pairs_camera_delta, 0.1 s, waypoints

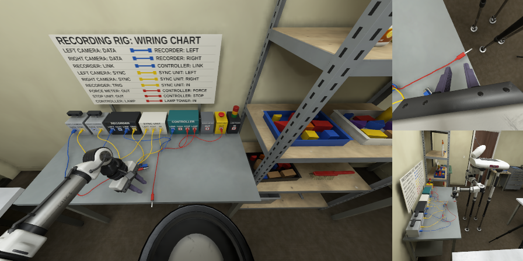R -242 247 577, 39 69 60, -19 70 -68, 30. Base. Head 0 46. Camera 672, 0 -70 -72

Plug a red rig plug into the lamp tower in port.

position x=+16 y=+2 z=-7 rotation rx=-0.1 ry=+19.8 rz=+20.4 | base forward=+0 left=-1 turn_left=+0.0 | head pan=+0.1 tilt=+0.0
